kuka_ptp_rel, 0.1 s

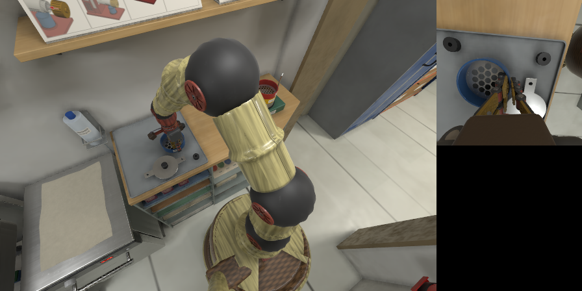R joints -15 9 27 103 0 40 96, 522 130 39, 0 0 -100, -99 -15 0, 6. Torso joints 178. Base. Camera 38 161 775, 47 -25 -85, -46 -89 0

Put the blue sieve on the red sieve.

PTP_REL {A1 0.51, A2 -1.07, A3 -0.49, A4 0.41, A5 0.01, A6 1.13, A7 -0.52}
GRIP(0.4)
